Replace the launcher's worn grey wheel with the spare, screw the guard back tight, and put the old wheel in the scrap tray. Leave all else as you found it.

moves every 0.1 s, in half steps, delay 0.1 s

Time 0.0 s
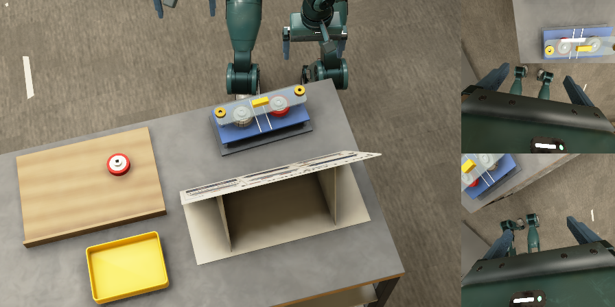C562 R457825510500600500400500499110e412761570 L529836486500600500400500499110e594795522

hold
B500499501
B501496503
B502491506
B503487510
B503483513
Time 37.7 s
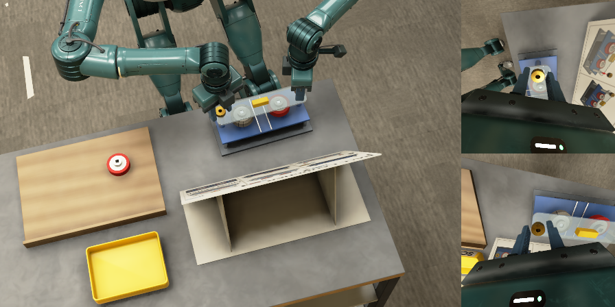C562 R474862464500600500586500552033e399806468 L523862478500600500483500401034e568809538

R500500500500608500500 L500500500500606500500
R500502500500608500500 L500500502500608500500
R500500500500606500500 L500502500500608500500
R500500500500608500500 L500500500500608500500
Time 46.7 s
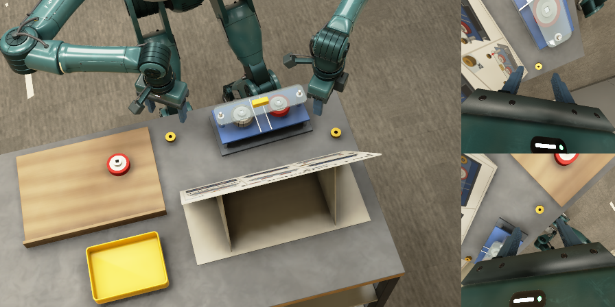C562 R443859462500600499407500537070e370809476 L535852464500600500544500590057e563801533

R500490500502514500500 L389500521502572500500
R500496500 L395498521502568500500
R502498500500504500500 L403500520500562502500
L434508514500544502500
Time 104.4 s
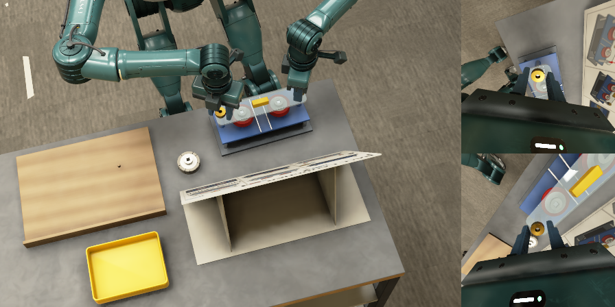C562 R475863464500600500597500477034e399808468 L523863478500600500485500401034e568808538

R500500500500394500500 L500500500500394500500
R500500500500394500500 L500500500500394500500
R500500500500392500500 L500500500500392498500
R500500500500392500500 L500500500500392498500
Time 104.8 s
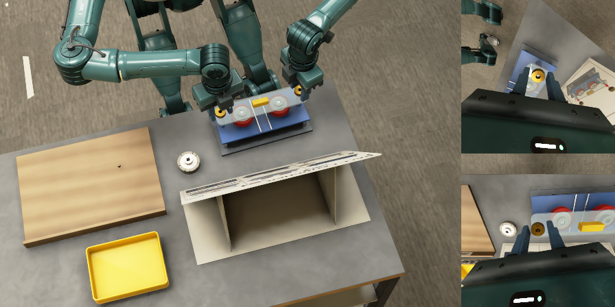C562 R475863464500600500589500545034e400810468 L522863478499600500552500414034e568808538

R500500498500392500500e502496500 L500498500500392500500
R500500500500392500500 L500500500500392500500
R500500500500394500500 L500500500500394500500
R500500500500392500500 L500500500500394500500
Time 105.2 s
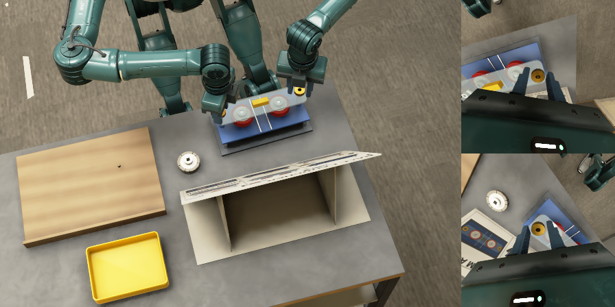C562 R475863464500600500520500598034e400810468 L522863478500600500599500487034e568808538

R500500500500392500500 L500500500500392500500e500488502
R500500500500392500500 L500500500500392500500
R500500500500392500500 L500500500500392500500
R500498500500394500500 L500500500500394500500
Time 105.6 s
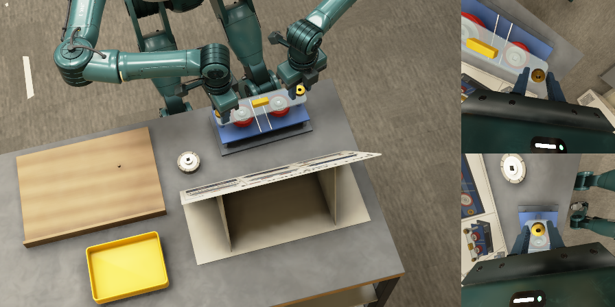C562 R474863464500600500444500583034e400811468 L522863478500600500578500562034e568806538

R500500500500394500500e500496500 L500500500500392500500
R500500500500394500500 L500500500502394500500
R500500500500392500500 L500502500502392500500
R500502500500392500500 L500502500500392498500
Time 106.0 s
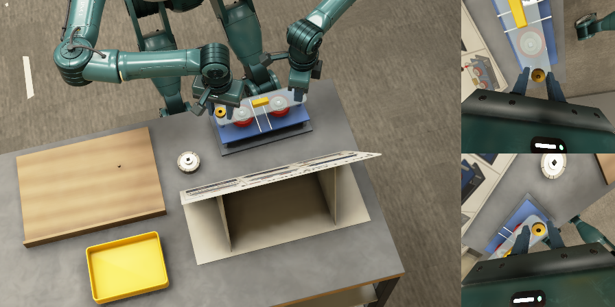C562 R475863464500600500402500519034e400811468 L522863478500600500511500599034e568805538

R500500500500390500500 L500500500500398498500
R500500500500392500500 L500498500500436500500
R500500500500394500500
R500500500500394500500 L500500500
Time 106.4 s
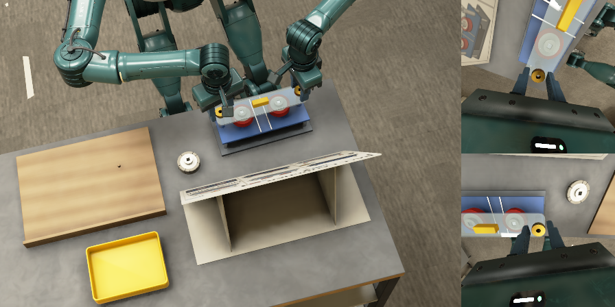C562 R475863464501600500418500443034e400812468 L523863478500600500454500589034e568804538

R500500500500400500480 L500500500500500500480
R500500500500434500500
hold
L500500500
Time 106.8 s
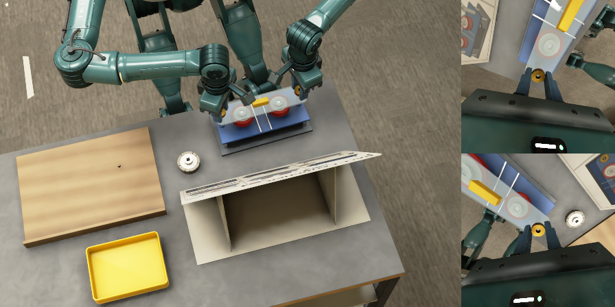C562 R475863464501600500462501407026e399813468 L523863478500600500454500589026e568804538

R500500500500500500500
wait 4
R500500500500542500500e502490500
R500500500500584500500
R500500500500600500500
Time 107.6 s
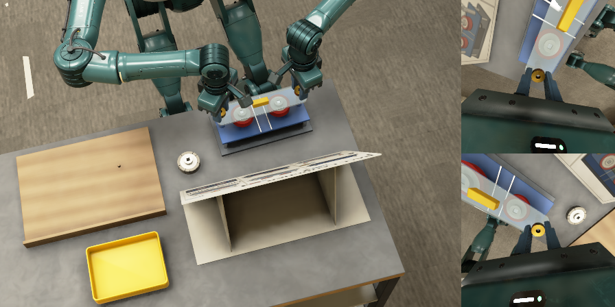C562 R475863464501600500453501412026e399812468 L523863478500600500454500589025e568804538

R500500500500602500500 L500500500500506500500
R500500500500602500500 L500500500500540500500
R500500500500602500500 L500500500500580500500
R500500500500602500500 L500500500500598500500
